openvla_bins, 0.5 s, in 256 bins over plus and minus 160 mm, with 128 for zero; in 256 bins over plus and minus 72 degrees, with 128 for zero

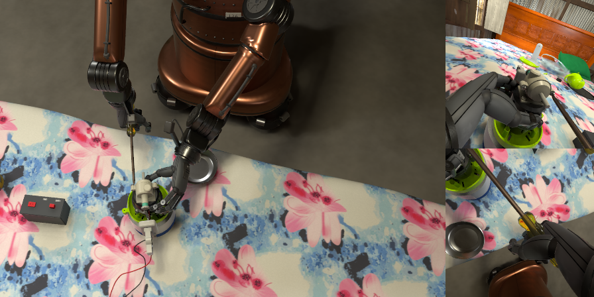R -184 -58 1305, 71 24 66, -69 40 60, 0, tips 25 44 97, 17 33 55, 5 33 55, -8 28 50. L -170 109 1216, -87 47 14, -38 -82 42, 56, tips 14 -4 105, 17 -73 106, 3 -73 105, -11 -76 102. Camera 1273, 1 -45 -89

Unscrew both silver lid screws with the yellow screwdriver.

117 133 134 125 99 142 0 128 128 128 128 128 128 128 128 128 128 128 128 128 128 128 128 128 128 129 127 128 128 129 129 128 128 128 128 128 128 128
